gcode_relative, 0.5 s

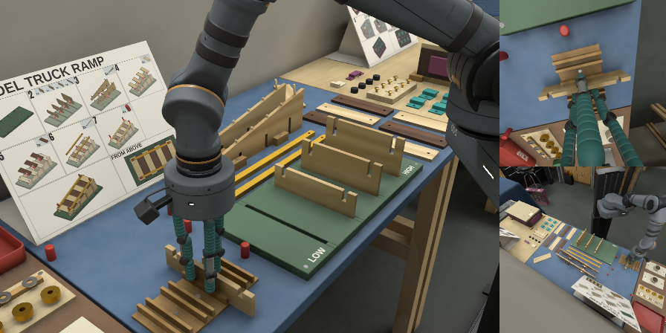R 555 80 22, 0 0 -100, -99 17 0, 34. Base. Camera 487 691 572, -1 -87 -50, -100 1 0

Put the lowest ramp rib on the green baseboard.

G91 G1 X0.0 Y0.0 Z0.0 A0.0 B0.0 C0.0 S0.0
